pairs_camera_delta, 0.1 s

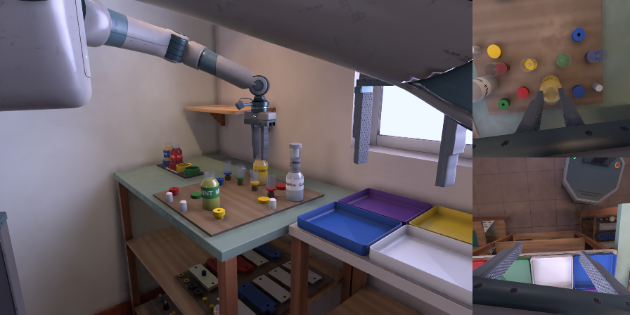R 245 12 455, 2 97 23, -43 -20 88, 128. L 91 -6 1132, 3 97 23, -61 -16 78, 33. Base. Camera 374, -3 -97 -23

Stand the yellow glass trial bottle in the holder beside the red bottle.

R: position x=+0 y=+0 z=+0 rotation rx=+0.0 ry=+0.0 rz=-0.1 | L: position x=+0 y=+0 z=+0 rotation rx=+0.0 ry=-0.1 rz=+0.0 grip=-33 | base forward=+0 left=+0 turn_left=+0.0
